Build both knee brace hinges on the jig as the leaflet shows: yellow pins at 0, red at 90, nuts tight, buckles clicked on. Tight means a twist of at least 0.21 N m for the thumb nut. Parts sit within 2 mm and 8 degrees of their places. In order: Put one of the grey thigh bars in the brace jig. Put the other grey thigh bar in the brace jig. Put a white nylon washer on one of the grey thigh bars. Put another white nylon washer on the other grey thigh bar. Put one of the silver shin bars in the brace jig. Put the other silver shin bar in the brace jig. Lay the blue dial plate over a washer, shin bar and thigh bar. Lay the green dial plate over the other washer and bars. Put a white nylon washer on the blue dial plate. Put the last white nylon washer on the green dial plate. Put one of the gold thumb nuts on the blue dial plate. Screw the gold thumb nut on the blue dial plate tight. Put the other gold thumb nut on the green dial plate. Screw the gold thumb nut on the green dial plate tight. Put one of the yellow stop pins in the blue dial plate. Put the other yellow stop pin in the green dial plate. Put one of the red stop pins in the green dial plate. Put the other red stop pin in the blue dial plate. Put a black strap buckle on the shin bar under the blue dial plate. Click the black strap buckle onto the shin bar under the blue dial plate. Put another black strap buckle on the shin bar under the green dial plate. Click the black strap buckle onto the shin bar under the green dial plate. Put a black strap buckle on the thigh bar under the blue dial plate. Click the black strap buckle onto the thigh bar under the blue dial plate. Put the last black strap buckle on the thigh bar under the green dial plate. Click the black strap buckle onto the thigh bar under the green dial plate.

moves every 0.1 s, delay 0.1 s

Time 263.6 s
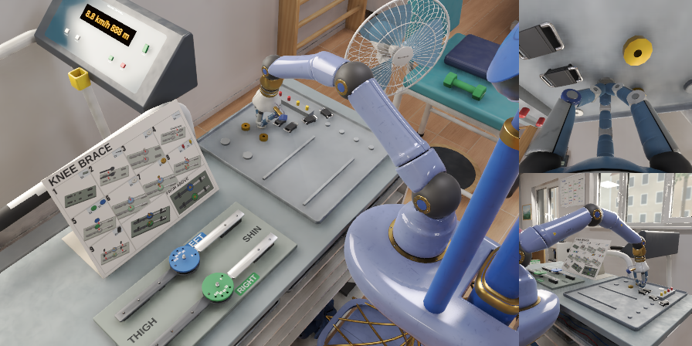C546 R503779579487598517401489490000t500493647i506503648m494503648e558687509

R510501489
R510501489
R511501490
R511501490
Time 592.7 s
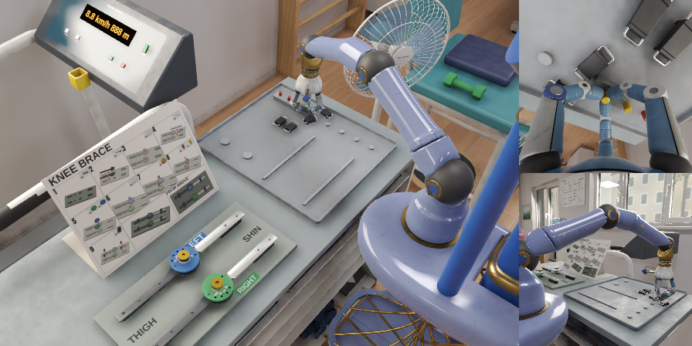C546 R542779596500600500423500564007t500488632i510505632m490506632e575690526

hold
hold
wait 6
R500499500
R500497500
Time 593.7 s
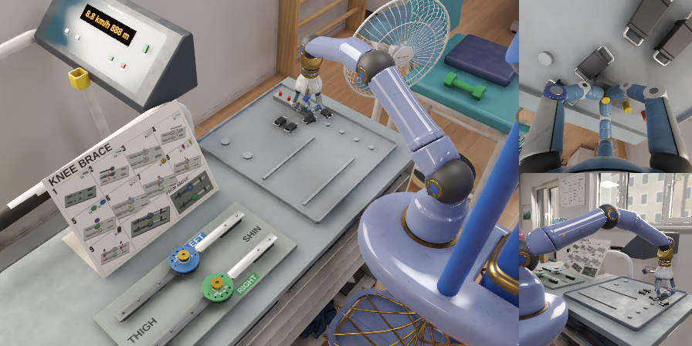C546 R542779596500600500423500564007t500488632i510506632m490506632e575690526

R500495500
R500494499
R500494499
R500494500
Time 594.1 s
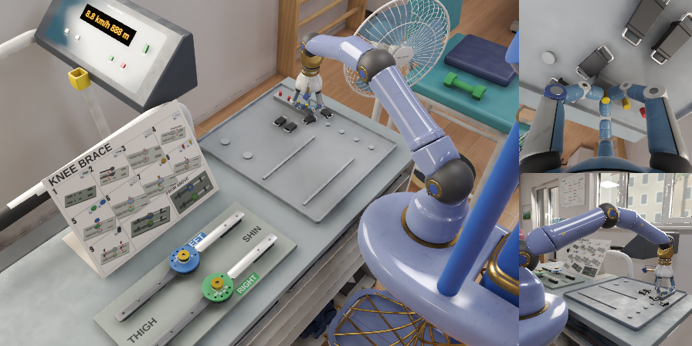C546 R542777596500600500423500564007t500488632i510506632m490506632e575689526

R500494500
R500494500
R500494500
R500494500
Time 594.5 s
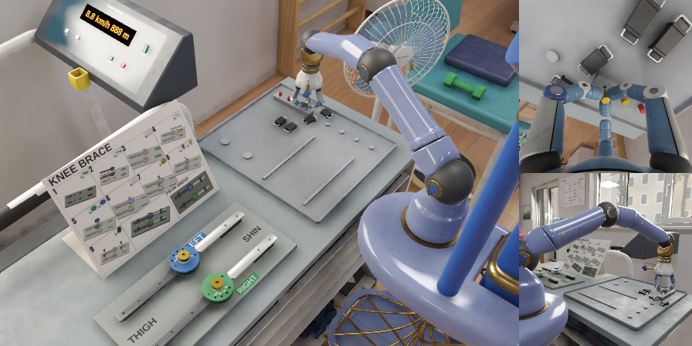C546 R542775596500600500423500564007t500488632i510506632m490506632e575688525

R500494500
R500494500
R500494500
R500495499
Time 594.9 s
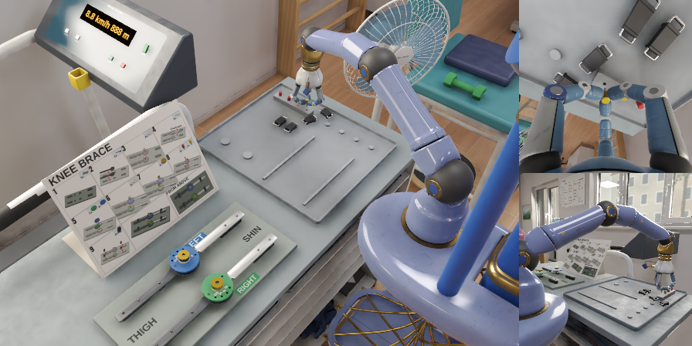C546 R542772596500600500423500564007t500488632i510506632m490506632e576687525

R500495499
R500496500
hold
hold
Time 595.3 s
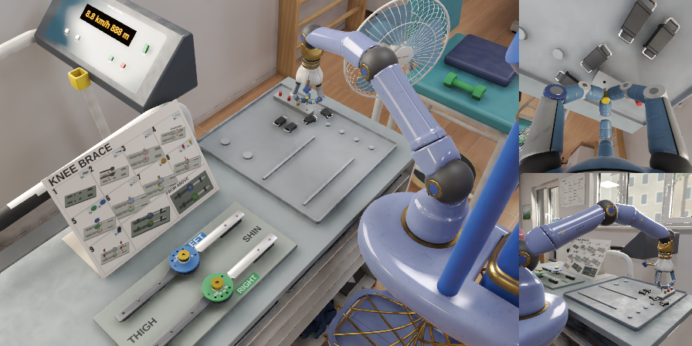C546 R542770596500600500423500564007t500488632i510506632m490506632e576686525

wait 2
R499497496
R498494492
R497490487
R495488482
